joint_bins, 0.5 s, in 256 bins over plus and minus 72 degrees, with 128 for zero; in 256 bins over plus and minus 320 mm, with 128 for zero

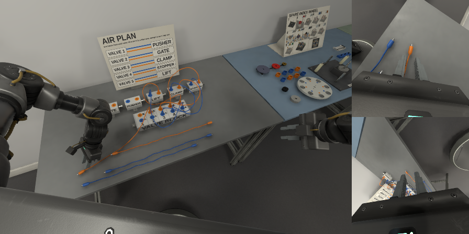R joints 62 71 -67 127 -63 -18 40, 471 -345 248, 41 28 -87, -89 -6 -45, 22. L joints 77 37 -132 95 -75 -4 109, 323 446 49, -42 39 -82, 67 74 1, 22. Torso joints 884. Base. Camera 123 10 751, 59 8 -81, 14 -99 0

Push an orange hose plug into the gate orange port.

129 128 128 128 127 129 128 52 124 131 124 127 135 123 124 52 127 128 128 128
